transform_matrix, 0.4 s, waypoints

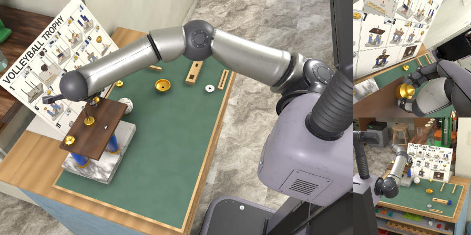R 617 -52 177, 0 -1 -100, 34 -94 1, 18, tips 11 22 104, 20 53 105, 5 52 105, -8 36 47. Base. Camera 207 372 866, 19 -53 -83, -94 -33 -1
matrix: 0.939 0.343 0.001 0.617 0.343 -0.939 -0.010 -0.052 -0.002 0.010 -1.000 0.177; gripper: 0.018; thumb: 0.011 0.022 0.104; index: 0.020 0.053 0.105; middle: 0.005 0.052 0.105; ring: -0.008 0.036 0.047
base: 0.000 0.000 0.000

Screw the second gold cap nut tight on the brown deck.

matrix: 0.938 0.347 -0.001 0.618 0.347 -0.938 -0.005 -0.051 -0.003 0.005 -1.000 0.178; gripper: 0.027; thumb: 0.011 0.017 0.104; index: 0.020 0.058 0.106; middle: 0.005 0.057 0.105
